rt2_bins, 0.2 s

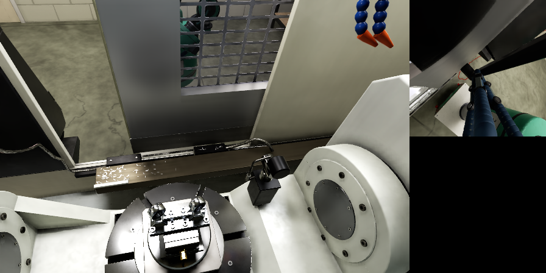R 391 -61 363, 24 -67 -70, 1 -72 69, 10. Camera 1226 -85 957, -62 18 -77, 20 98 6

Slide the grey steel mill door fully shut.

0 128 91 129 128 128 128 235
